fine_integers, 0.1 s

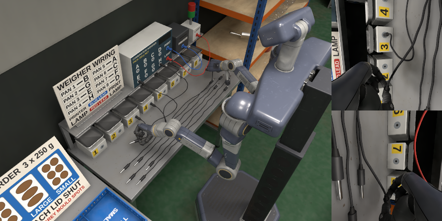R 518 -408 45, 35 -61 -71, 87 50 -1, 3, tips 18 34 106, 18 59 107, 6 45 62, -10 42 56, -22 42 51. L 504 330 76, 32 63 -71, -89 46 0, 3, tips 17 -34 106, 19 -59 107, 7 -45 63, -10 -43 56, -22 -41 51. Base. Camera -145 917 1236, 42 -53 -74, -79 -62 -1
51836,-40807,4464,12097,20954,-5056,297,1771,3372,10611,1842,5858,10748,649,4481,6237,-1042,4209,5609,-2201,4183,5112,50409,32999,7644,-12587,20664,5213,276,1682,-3398,10600,1859,-5887,10734,665,-4462,6259,-1009,-4324,5577,-2167,-4133,5116,0,0,0

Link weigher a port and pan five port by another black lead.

52464,-39367,5395,10383,21693,-4276,0,1766,4172,10162,1938,5158,10400,649,4483,6229,-1064,4229,5610,-2142,4138,5138,49290,31413,10915,-11180,21302,4643,30,1882,-4199,10250,1959,-5137,10384,665,-4464,6251,-1042,-4271,5587,-2125,-4131,5120,20,-3,-3
